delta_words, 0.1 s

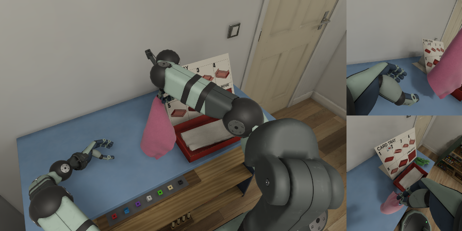R -47 538 635, -56 82 6, 73 46 51, 0, tips 9 39 104, 18 41 105, 4 59 105, -11 46 102. L -249 752 552, 83 50 24, 26 4 -96, 52, tips 12 -7 104, 17 -72 105, 3 -72 105, -11 -72 102. Base. Camera 911, 0 71 71, 100 0 0

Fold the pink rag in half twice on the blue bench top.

R left 2 tipaway 1 ccw 9 tipright 2t504508497i500495498m500500500r500500500 L open 1t500500500i500501500m500500500r500501500 B500500500
